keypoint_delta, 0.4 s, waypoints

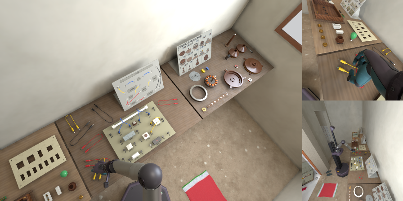R -233 1240 -9, -5 97 -23, -98 0 21, 9, tips 18 30 107, 18 64 108, 6 43 74, -10 40 66, -21 39 60. Base. Camera 1323, 8 91 40, 100 -9 0

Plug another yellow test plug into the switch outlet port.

R491565496496486460487486462t500500500i499500500m500501500r500500500l500501500 B500500500
